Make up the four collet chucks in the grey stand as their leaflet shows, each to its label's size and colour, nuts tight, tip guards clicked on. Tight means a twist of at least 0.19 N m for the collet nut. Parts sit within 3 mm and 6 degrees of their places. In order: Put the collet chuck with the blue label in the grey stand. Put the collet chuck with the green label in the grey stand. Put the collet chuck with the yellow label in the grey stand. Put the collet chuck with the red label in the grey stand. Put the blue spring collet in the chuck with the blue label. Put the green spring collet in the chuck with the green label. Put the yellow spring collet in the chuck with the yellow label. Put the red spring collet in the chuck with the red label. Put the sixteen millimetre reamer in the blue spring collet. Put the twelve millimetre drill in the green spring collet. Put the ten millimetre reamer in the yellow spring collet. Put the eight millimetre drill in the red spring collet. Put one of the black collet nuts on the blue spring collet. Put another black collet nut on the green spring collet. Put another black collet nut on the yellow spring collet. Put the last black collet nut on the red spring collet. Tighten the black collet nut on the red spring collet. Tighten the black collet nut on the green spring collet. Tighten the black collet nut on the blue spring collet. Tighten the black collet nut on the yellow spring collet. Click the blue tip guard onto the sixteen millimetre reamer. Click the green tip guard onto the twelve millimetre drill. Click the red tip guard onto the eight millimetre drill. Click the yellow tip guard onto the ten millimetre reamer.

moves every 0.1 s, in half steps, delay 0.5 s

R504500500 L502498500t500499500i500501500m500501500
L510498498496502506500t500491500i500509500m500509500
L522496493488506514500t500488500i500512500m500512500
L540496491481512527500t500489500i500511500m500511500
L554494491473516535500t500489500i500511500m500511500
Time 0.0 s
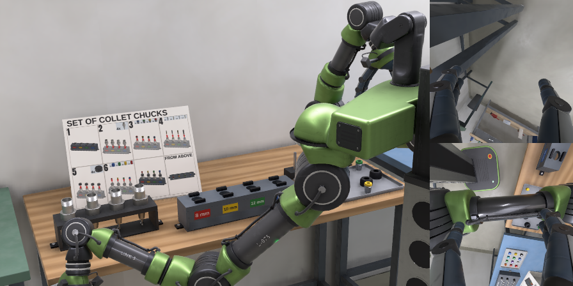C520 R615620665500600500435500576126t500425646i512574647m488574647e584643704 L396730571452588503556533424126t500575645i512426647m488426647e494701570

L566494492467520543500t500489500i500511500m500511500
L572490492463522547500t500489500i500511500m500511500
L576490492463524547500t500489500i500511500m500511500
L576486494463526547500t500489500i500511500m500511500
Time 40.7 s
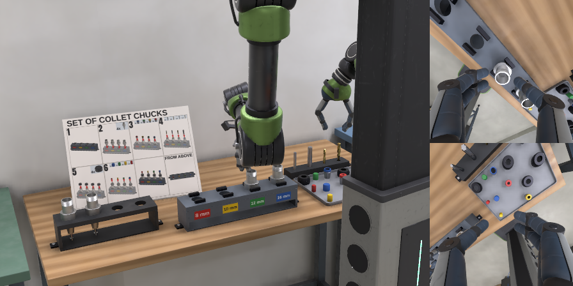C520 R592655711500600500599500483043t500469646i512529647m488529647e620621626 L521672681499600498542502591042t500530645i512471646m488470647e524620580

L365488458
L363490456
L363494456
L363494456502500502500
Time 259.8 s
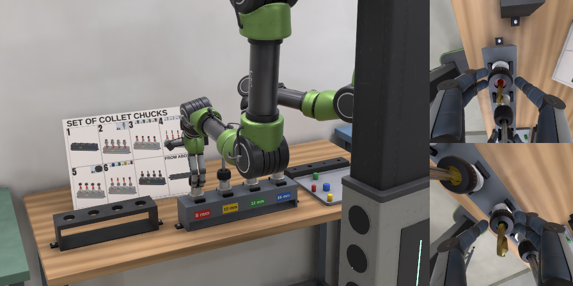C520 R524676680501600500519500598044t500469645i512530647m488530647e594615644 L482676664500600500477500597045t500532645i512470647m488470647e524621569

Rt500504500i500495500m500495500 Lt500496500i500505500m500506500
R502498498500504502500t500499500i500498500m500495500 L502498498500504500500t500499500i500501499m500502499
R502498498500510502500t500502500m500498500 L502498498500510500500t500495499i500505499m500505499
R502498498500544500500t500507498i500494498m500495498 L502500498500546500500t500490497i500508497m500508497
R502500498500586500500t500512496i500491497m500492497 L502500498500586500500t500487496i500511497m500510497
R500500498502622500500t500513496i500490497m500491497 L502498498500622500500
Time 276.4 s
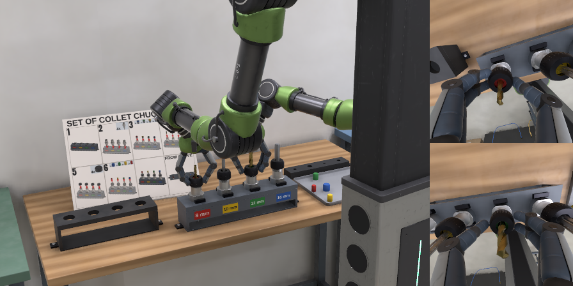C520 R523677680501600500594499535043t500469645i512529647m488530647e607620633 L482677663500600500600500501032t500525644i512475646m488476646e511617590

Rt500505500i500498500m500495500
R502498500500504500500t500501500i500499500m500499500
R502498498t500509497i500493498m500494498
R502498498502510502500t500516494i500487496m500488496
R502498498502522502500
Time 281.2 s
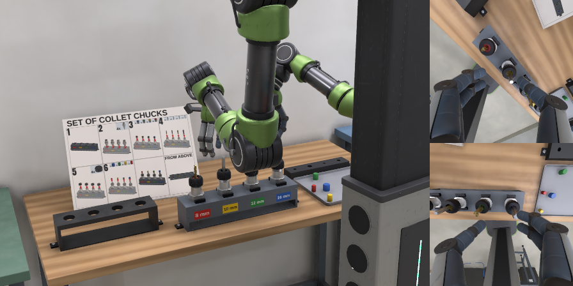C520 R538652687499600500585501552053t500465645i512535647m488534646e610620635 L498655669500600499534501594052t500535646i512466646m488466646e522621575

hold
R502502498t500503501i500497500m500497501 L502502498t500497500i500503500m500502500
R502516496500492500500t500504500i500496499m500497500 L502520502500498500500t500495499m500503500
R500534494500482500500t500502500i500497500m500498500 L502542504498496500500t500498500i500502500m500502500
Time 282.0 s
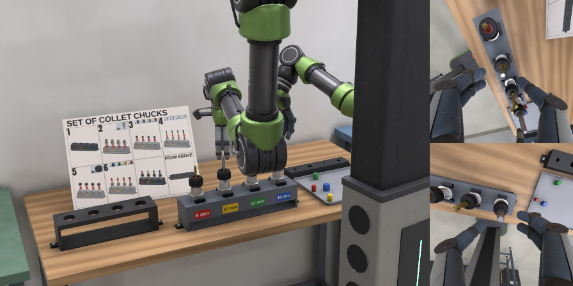C520 R544655690500600500576500565052t500465645i512534647m488534647e610620636 L503658672500600501504499600052t500535646i512466647m488466646e524621572

R502562498500452500500t500499500 L502548498
R502554498500454500500m500501500
R500536498500466500500
R500520496
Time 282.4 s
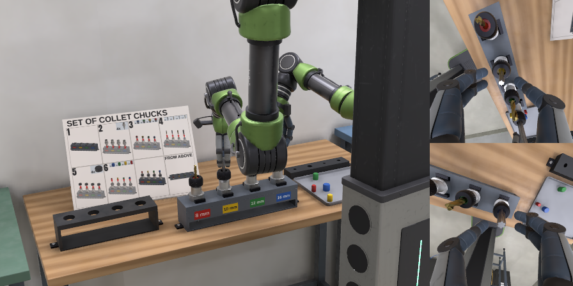C520 R544662689500600500566500575043t500470645i512530646m488530646e610620636 L503666672500600500501500600043t500530645i512469647m488470646e524621572

R500506498500492500500
hold
hold
hold
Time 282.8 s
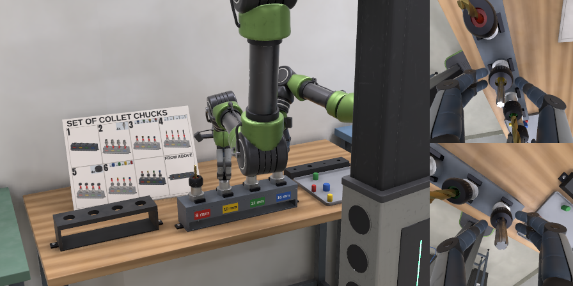C520 R544673689500600500544500590047t500467645i512532646m488532646e607619639 L503675672500600499499501600046t500532645i512469647m488469646e525621571

hold
hold
hold
L500498500
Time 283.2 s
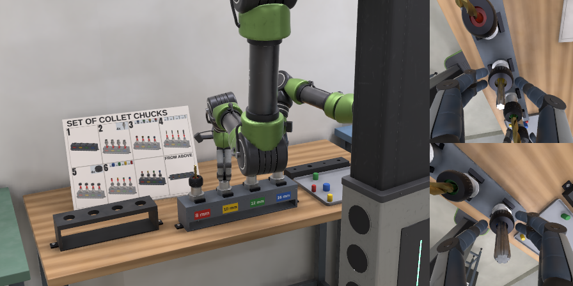C520 R544675689500600500536500593047t500467646i512532646m488532646e606619639 L503675672500600500499500600046t500532645i512469647m488469646e525621571

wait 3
Rt500503500i500497500m500497500 Lt500497500i500503500m500503500
R502500498500502500500t500505500i500495500m500495500 Lt500495500i500505500m500505500
Rt500505500 L500498498500502500500
R502498498500504500500t500505500i500495500m500495500 Lt500496500i500505500m500505500
Rt500505500i500495500m500495500 L500498498500504500500t500496500i500505500m500504500
R500498498500510500500t500500499i500495500 L502498498500510500500t500496500i500501500m500499500
R500500500500546500500t500503499i500499500m500499500 L502500498500546500500t500496499i500503499m500503499
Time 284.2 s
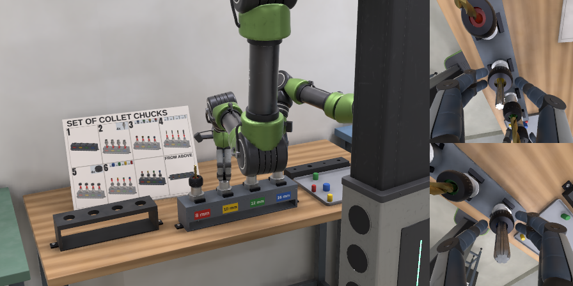C520 R544675689500600500536500593046t500468646i512531646m488531646e606619640 L503675673500600500499500600045t500532645i512469647m488469646e525621571

R500500500500586500500t500508498i500496499m500495499 L502500498500586498500t500492497i500507498m500507498
R502500498500622500500t500513497i500493498m500492498 L502500496500622498500t500488496i500511497m500511497
R502498498500642500500t500514496i500491497m500490497 L502498498502644498500m500509498
R502498498500654500500t500514496i500491497m500490497 L502498498502654498500t500487496m500509498
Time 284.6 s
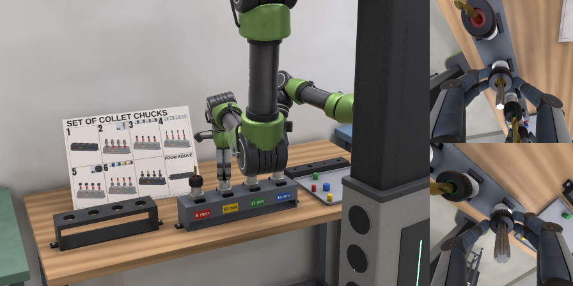C520 R544675689500600500537500593036t500473646i512526647m488526647e606619639 L503675673500600499500501600036t500527645i512474647m488474647e525621571

R502498498502658502500 L502498500502658498500m500508498
R502498498502656502500 L502498498500654498500
R502498498504648502500 L502498498500650498500
R500498498504624504500 L502496498500624496500
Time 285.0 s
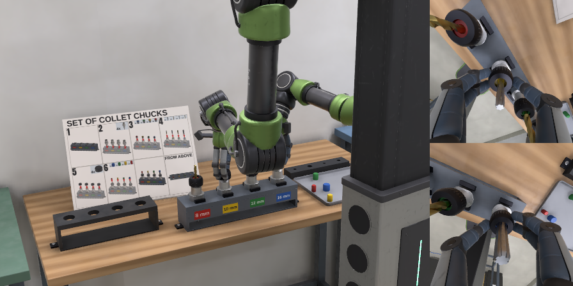C520 R544676689501600500568500573034t500474645i512525647m488525647e610620635 L503676672500600499536501593034t500526645i512475646m488475646e523621574

R500498498504580504500 L502496500498582496500
hold
hold
hold
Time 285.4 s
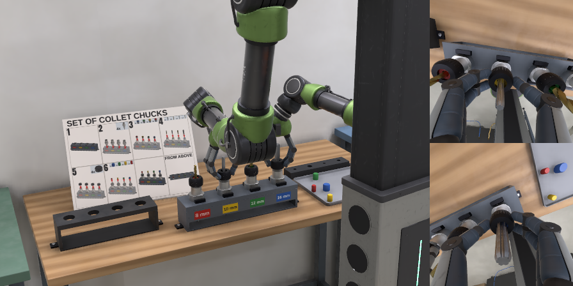C520 R544676689502600499600498496033t500474645i512524646m488525646e618621625 L503676672499600500594501534033t500526645i512476646m488476646e518619586

L500498498
hold
Rt500510497i500492498m500492498 Lt500490497i500508498m500507498
Rt500504499i500497499m500497499 Lt500496499i500503499m500503499
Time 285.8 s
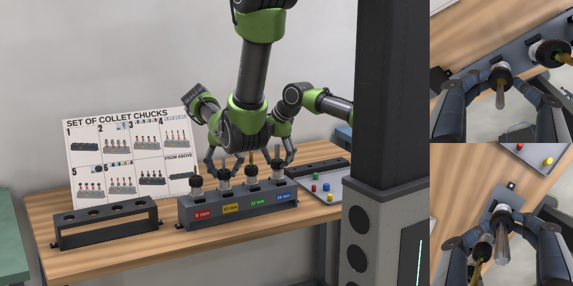C520 R544676689500600500583500445033t500475645i512524646m488525646e622621621 L503676672501600500598500480033t500526645i512475646m488475646e515616594

R500498498500494500500t500499500i500501500m500501500 L500498498500494500500t500501500i500499500m500499500
R500498498500462498500t500498500i500502500m500502500 L500498498500462500500t500502500i500498500m500498500
R502498496500424498500t500497500i500503500m500503500 L500498498500424502500t500503500i500497500m500497500
R502498496500392500500t500497500i500504500m500504500 L500498498500392502500i500497500m500497500
R500498498500378502500i500503500 L502498498500378500500
R500498498500374502500t500499500 L502498498502374500500t500501500
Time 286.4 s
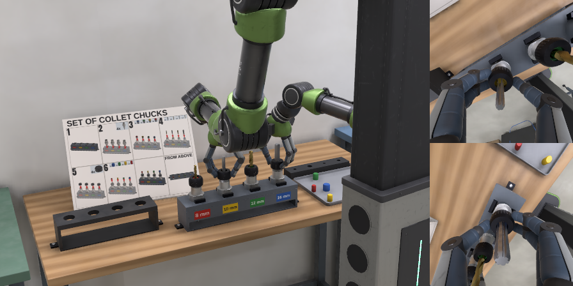C520 R544676689500600500582500443033t500474645i512525646m488525646e622621621 L503676672500600500598500478034t500526645i512475646m488475646e515616595

R500498500500372502500 L502500498502372500500
R500498500498372500500t500499500i500501500 L502500500502372500500i500498500m500499500
R500498500498370500500 L502498500502372500500
R500498500498370500500 L502498500502372500500
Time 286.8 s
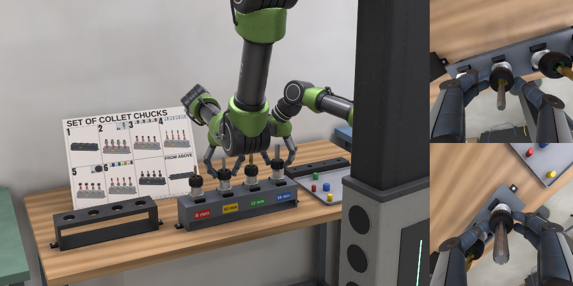C520 R544676689501600500596499472040t500470645i512528646m488528646e621621622 L503675672499600499599501511040t500530645i512472646m488472646e517617590

R500498498498376500500 L500498498502376502500
R500496498498408500500 L502498500504408502500t500501500
hold
Lm500499500
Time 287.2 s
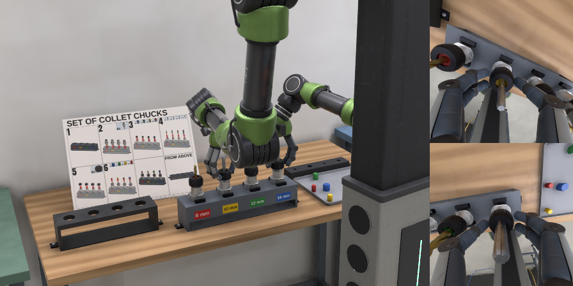C520 R544676689501600500591499542043t500469645i512530646m488530646e615621629 L503676672500600498568501573042t500530645i512471646m488471646e521620579

R502498498500494500500
L502498498500498500500
hold
L500498498
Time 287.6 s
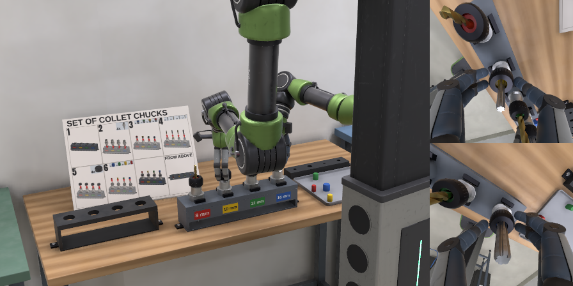C520 R544676689500600500544500590044t500469645i512530646m488530646e607619638 L503676672500600499507501600043t500531645i512470646m488470646e524621572

hold
hold
hold
L500500496
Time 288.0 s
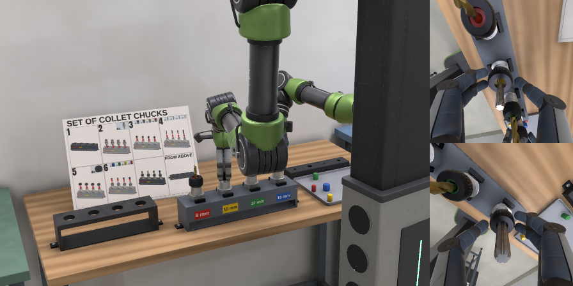C520 R544675689500600500536500593044t500469645i512530646m488530646e606619639 L503675673500600500498500600044t500531645i512470646m488470646e525621571

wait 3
R500500498t500503500i500497500m500497500 Lt500498500i500503500m500502500
R500500500500502500500t500505500i500495500m500495500 L502498498500502500500t500496500i500505500m500504500
hold
R500498498500504500500t500505500i500496500m500495500 L502498498500504500500t500496500i500505500m500504500
R500498498t500499500i500496500m500499500 Lt500501500i500505500m500504500
R500498498500510500500t500502500i500499500m500498500 L502500498500510500500i500505500
R500500498500544500500t500507498i500495499m500494499 L502500498500546500500t500500501i500501500m500499500
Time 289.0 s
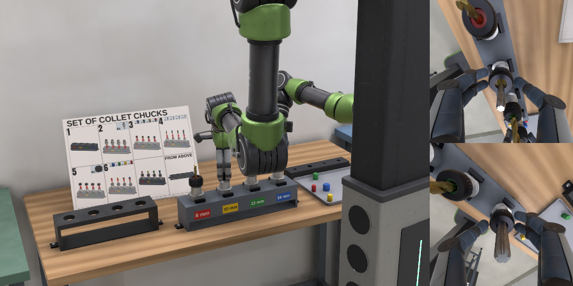C520 R544676689500600500536500593042t500470645i512529646m488529646e606619639 L503675672500600500498500600043t500530645i512471646m488470646e525621571

R500500498500586500500t500513496i500492497m500491497 L502500498500586500500t500494499i500504499m500502500
R502500498500622500500t500513496i500491497m500489497 L502500500500622500500t500490498i500507498m500506499
R502498498500644500500t500513496i500491498m500488497 L502498500500642500500
R502498498500654502500 L502498500502654498500t500490497
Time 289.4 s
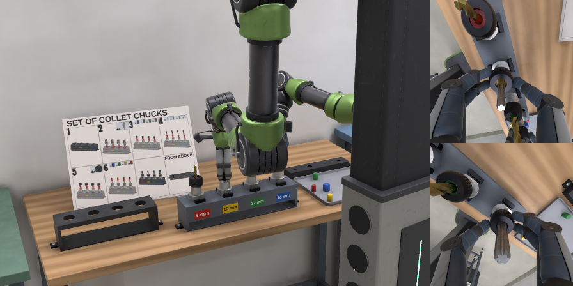C520 R544676689500600500538500593037t500472646i512526647m488526647e606619639 L503675672500600500500500600037t500529645i512475647m488474646e525621571

R502498498502658502500 L502498498502658498500t500490497i500507498m500506498
R502498498502654502500m500489497 L502498498502654496500t500488497i500508498m500507498
R502498498502646502500 L502496498500646496500m500508498
R500498498502622504500 L502496498500624496500i500509497
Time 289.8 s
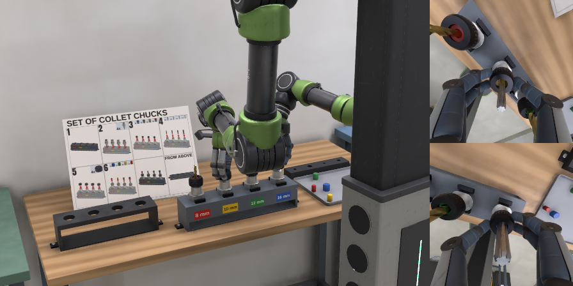C520 R544676689501600500575500566033t500474645i512524646m488526646e610620635 L503676672499600499545502589034t500528645i512477646m488476646e523621574

R500498498504580504500 L502496498498582498500
Lt500492498i500506498m500505499
hold
Lt500493498
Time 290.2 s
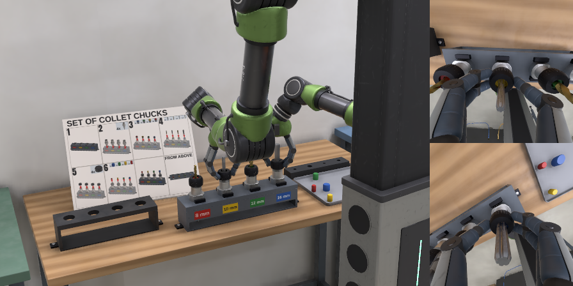C520 R544676689502600499599498485033t500474645i512524646m488525646e618621625 L503676672499600500597501524033t500527645i512477646m488476646e518619586

Lt500492498i500507498m500506498
Rt500510497i500492498m500491498 Lt500493498
R500498498500500500500t500504499i500497499m500496499 Lt500497499i500503499m500502499
R500498496500496500500t500499500i500501500m500501500 L500498496500496500500t500501500i500499500m500499500
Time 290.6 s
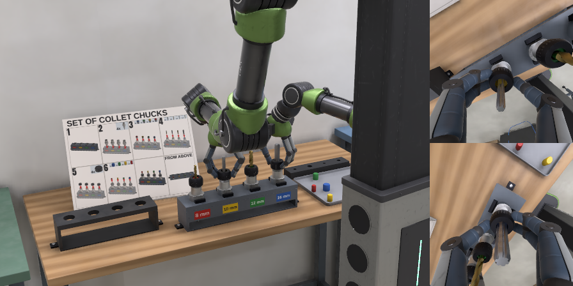C520 R544676690500600499583500444033t500474645i512524646m488525646e622621621 L503676672500600500598500479034t500527645i512476646m488475646e516616595

R500498496500468500500t500498500i500502500m500502500 L500498498502466500500t500502500i500498500m500498500
R500498496500428500500t500497500i500503500m500503500 L500498498502428500500t500503500i500497500m500497500
R500498496500396500500t500497500i500503500m500503500 L500498498500394500500t500503500i500497500m500497500
R500498498500378500500 L502498498500378500500
R500498500500374502500i500502500m500502500 L502498498500374500500
R500498500500372502500i500502500 L502498498502372500500i500498500m500499500
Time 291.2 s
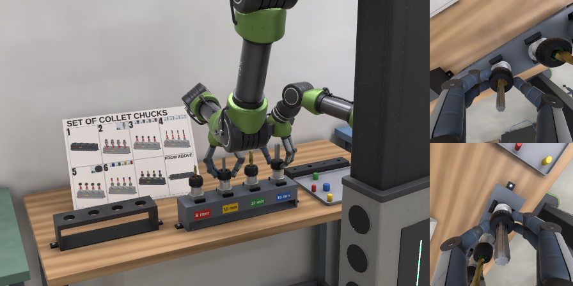C520 R544676689500600500583500444035t500473645i512525646m488526647e622621621 L503676672500600499598500479035t500528645i512475646m488474646e515616595

R500498500500370502500t500499500 L502498500502372500500i500498500m500499500
R500498500498370500500 L502498500502372500500i500498500
R500498498498370500500 L502498500502372500500m500499500
R502498498498374500500 L500498498504376502500
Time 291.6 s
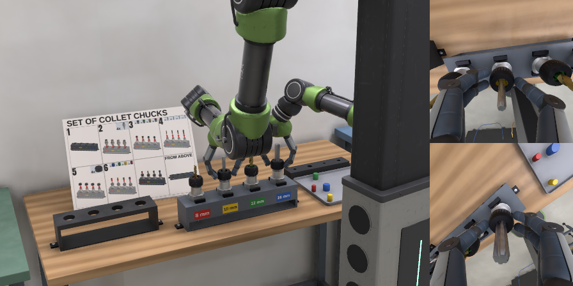C520 R544676689501600500599499488042t500470645i512528646m488529647e620621623 L503676672499600499596501526042t500531645i512472646m488471646e517618588

R502498498498404500500 L500498500504406502500
R502498498498444500500 L502498500504444502500
hold
R500498498
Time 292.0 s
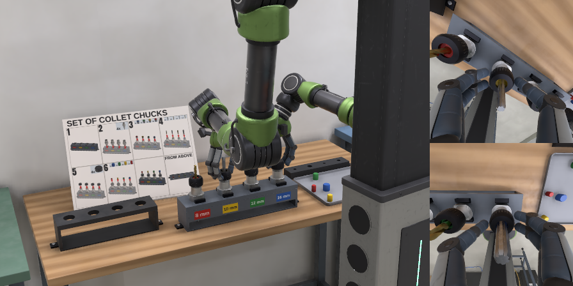C520 R544676689500600501583499556044t500469645i512530646m488530647e613621632 L503676672500600498555502583043t500531645i512471646m488470646e522621577

hold
hold
hold
Rt500502501i500498500m500497500 Lt500499500i500502500m500502500
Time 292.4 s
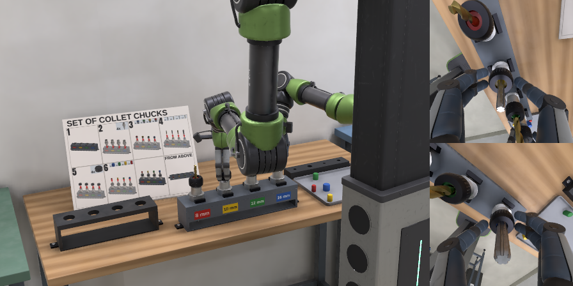C520 R544676689500600500539500592044t500469645i512530646m488530647e607619639 L503676673500600499502501600044t500531645i512470646m488470646e525621572

R502498498500502500500t500504500i500495500m500495500 L502500498500502500500t500496500i500505500m500504500
Rt500504500m500495500
R502498498500504500500t500505500i500495500m500495500 L502498498500504500500t500496500i500505500m500504500
Rt500504500i500501500m500495500 Lt500496500i500505500m500504500
R500500498500510500500t500502499i500498499m500498499 L500498498500510500500t500501500i500499500m500504500
R500500500502546500500t500507498i500494498m500494498 L500498498500544500500t500499500i500502500m500501500
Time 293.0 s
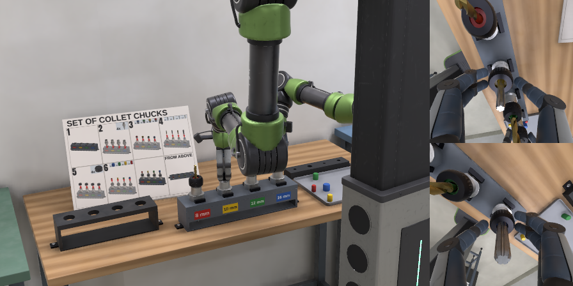C520 R544676689500600500536501593044t500469645i512530646m488530647e606619640 L503676673500600500498500600044t500531645i512470646m488470646e525621571

R500500500502586500500t500508497i500492498m500493497 L502500498500586500500t500493498i500506498m500504499
R500498500500622500500t500508498m500493498 L502500498500622500500t500489497i500508498m500506498
R500498500500642500500t500509498i500493499m500493499 L502500498500644498500t500492498i500505499m500504499
R500498498500654502500t500510498 L502498498502654498500t500492498m500504499
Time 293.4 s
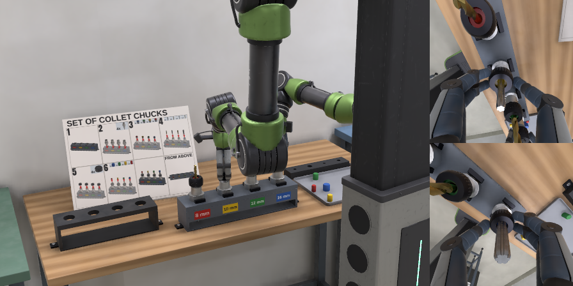C520 R544676689500600499537501593036t500473646i512527647m488526647e606619639 L503676673500600500500500600036t500528645i512474647m488474646e525621571

R502498498502658502500t500511497i500492498m500492498 L502498498502658498500t500490498i500506499m500505499
R502498498502652502500t500513497i500491498m500490498 L502498498500654496500t500489497i500507498m500507498
R500498498502644502500m500490497 L502498498500646498500t500488497i500508498m500508498
R500498498502622504500 L502498498498624498500
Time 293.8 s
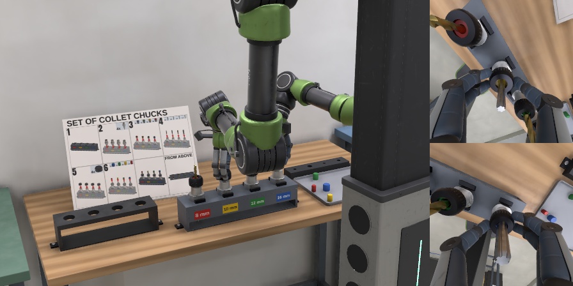C520 R544676689501600500569499573035t500473645i512525646m488525646e610620635 L503676672499600499536501593034t500527645i512476646m488476646e523621574

R500498498504580504500t500513496m500491497 L502498496498582498500
R500498498
R500498498502514500500
hold
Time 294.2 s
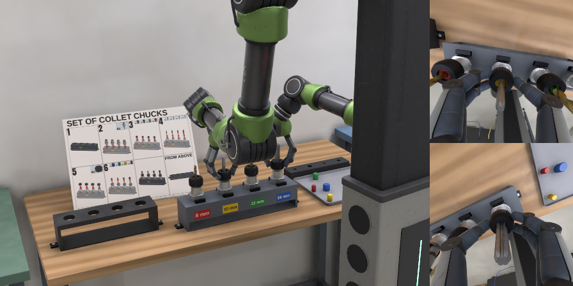C520 R544676689502600499600498495034t500473645i512525646m488524647e618621625 L503676672499600500594501534033t500527645i512476646m488476646e518619585

hold
hold
hold
hold
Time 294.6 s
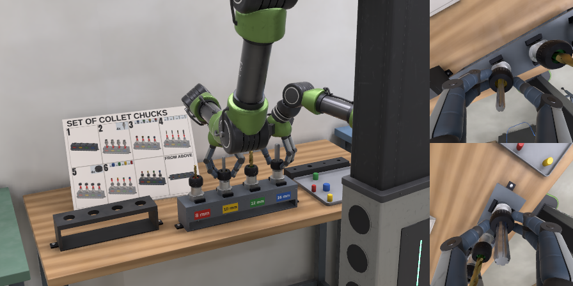C520 R544676689500600499584500445034t500474645i512525646m488525646e622621621 L503676672500600500598500480033t500526645i512476646m488476646e516616594

hold
R500498496
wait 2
Rt500507498i500494498m500494498 Lt500493499i500505499m500505499
R500498496500492500500t500501500i500499500m500499500 L500498498500492500500t500499500i500501500m500501500
R500498496500460500500t500499500i500501500m500501500 L500498498500460500500t500501500i500499500m500499500
R500498496500420500500t500498500i500502500m500503500 L500498498500420500500t500502500i500498500m500498500
R500498496500392500500t500497500i500503500m500504500 L500498498500390500500t500503500i500496500m500497500
R500498498500378502500i500503500 L500498498500376500500m500497500
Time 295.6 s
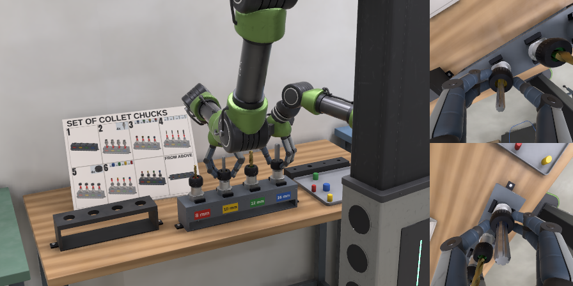C520 R544676689500600500583500444034t500474645i512525646m488525646e622621621 L503676672500600500598500479033t500526645i512476646m488476646e515616595

R500498498500372502500t500498500 L500498498502374500500
R500498500500370502500t500499500m500502500 L502500500502372500500
R500498500500370502500i500501500 L502498500502372500500i500498500m500499500
R500498500498372502500t500499500 L502498500502372500500
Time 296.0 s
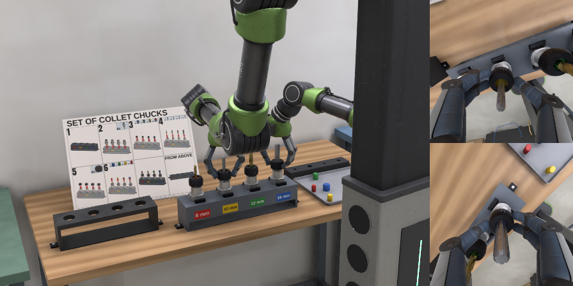C520 R544676689501600499594499466038t500471645i512527647m488527646e621621621 L503676672500600499600500504038t500529645i512474647m488474646e516617592

R500498500498372500500 L502498498502372502500m500499500
R502498498498378500500 L502498498504380502500t500501500m500499500
R502496498498412500500 L502498500504412502500
R502496498498450498500 Lm500499500
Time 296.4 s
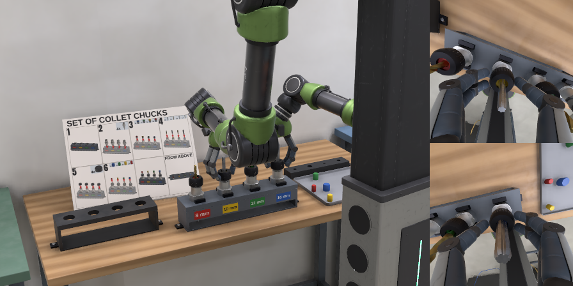C520 R544676689501600500594499535043t500469645i512530647m488530646e616621627 L503676672500600498573501568042t500531645i512472647m488471646e520620581

L502498500
hold
R500500498
hold
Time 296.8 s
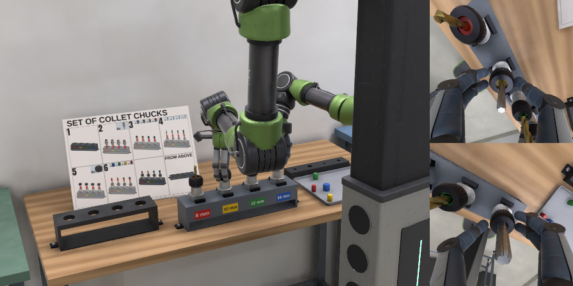C520 R544676689500600500549500587044t500469645i512530647m488530646e609620637 L503676672500600499512501599043t500531645i512470647m488470646e524621573

Rt500504500i500495500m500495500 Lt500496500i500505500m500505500
R500500498500502500500
Rt500504500i500495500m500495500 L500498498500502500500t500496500i500505500
R500500500500504500500t500504500i500499500m500500501 Lt500496500i500505500m500505500
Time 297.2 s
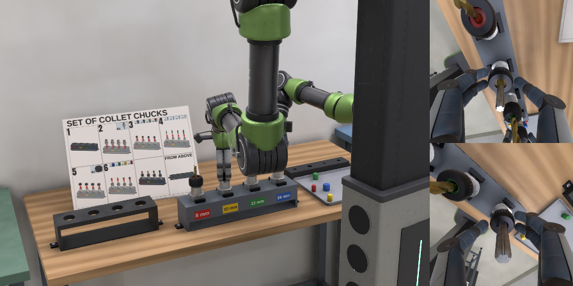C520 R544675689500600500536500593044t500469645i512530647m488530646e606619639 L503676673500600500498500600044t500531645i512470647m488470646e525621571

Rt500504500i500501500m500501500 L502498498500504500500t500500501i500501500m500501500
R502498498500504502500t500501501 Lt500495499i500504499m500504499
R502498498502526502500t500503499i500495499m500495499 L502500498500526500500t500490497i500508498m500507498
R502500500502566500500t500508497i500491498m500491498 L502500498500566500500t500487496i500510497m500509498
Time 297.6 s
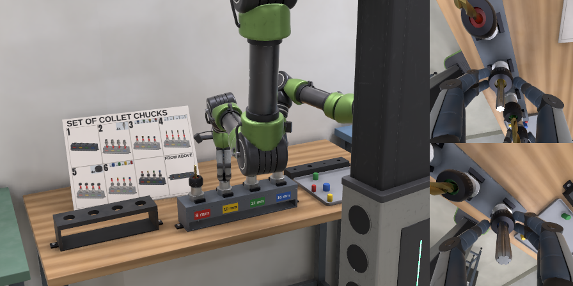C520 R544676689500600500536500593038t500472645i512527647m488527647e606619640 L503676673500600500498500600038t500528645i512473647m488473646e525621571

R500500500500606500500t500512496i500489497m500488497 L502500498500606500500m500509498
R502498498500634500500t500512496m500490497 L502500496500634500500t500487496i500510497m500510497
R500498498500650502500t500513496i500491498m500491498 L502498498500650498500
R502498498500656502500 L502498498500658498500
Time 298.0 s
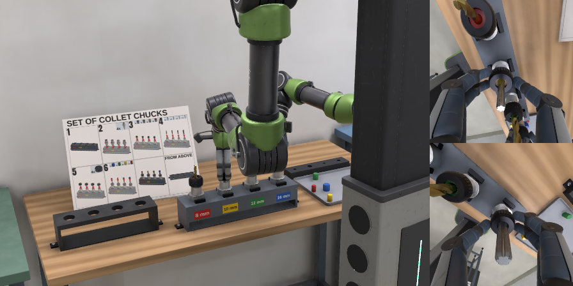C520 R544676689500600499538500592037t500474646i512528647m488528647e606619640 L503676672500600500501500600035t500527646i512475647m488475646e525621571

R502498498502656502500 L502498498500658496500m500509498
R502498496502648502500t500512497 L502498496500652496500
R500498496502638502500 L502498496500640496500
R500498496504602504500 L502498496500604496500
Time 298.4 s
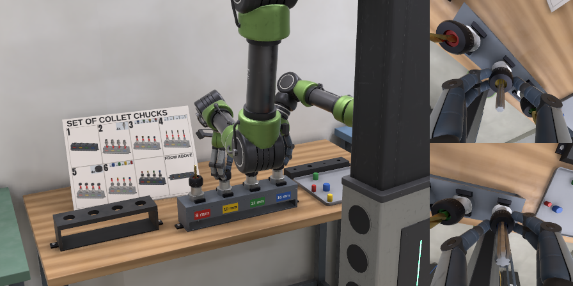C520 R544676689501600500582499557033t500474645i512525646m488525646e611620634 L503676672499600499554502584033t500526645i512476646m488476646e523621575

R498498498504560504500 L502498496498560498500
hold
L500498496498508500500
hold
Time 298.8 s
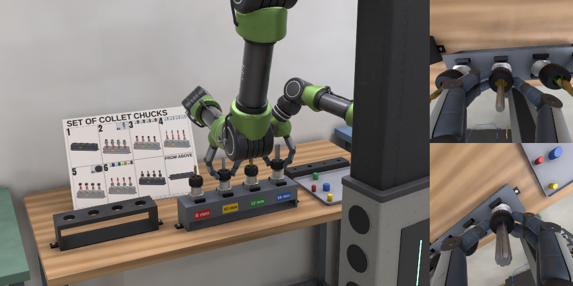C520 R544676689502600499597498476033t500475645i512525646m488525646e619621624 L503676672499600500599501514033t500526645i512476646m488476646e518618587

R500498496
hold
Rt500507498i500494499m500494499 Lt500492498i500506499m500506499
Rt500501500i500499500m500499500 Lt500499500i500501500m500501500
